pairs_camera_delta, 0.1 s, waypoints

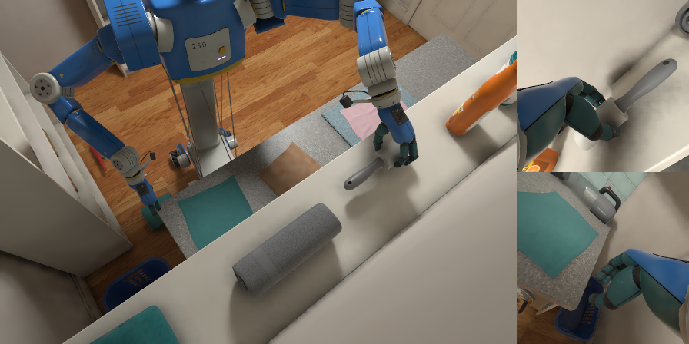R -392 118 1241, -7 43 90, 48 81 -35, 34, tips 15 22 125, 21 71 125, 4 71 125. L 328 -43 823, 9 60 79, -58 -61 53, 47, tips 16 -14 125, 21 -75 125, 4 -76 125. Base. Camera 1290, 6 -43 -90

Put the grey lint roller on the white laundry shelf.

R: position x=+0 y=-1 z=+0 grip=-1 thumb thumb_x=+0 thumb_y=+0 thumb_z=+0 | L: position x=-1 y=+4 z=+9 grip=-14 thumb thumb_x=+1 thumb_y=-15 thumb_z=-2 index index_x=+0 index_y=+9 index_z=-1 middle middle_x=+0 middle_y=+5 middle_z=-1 | base forward=+0 left=+0 turn_left=+0.0
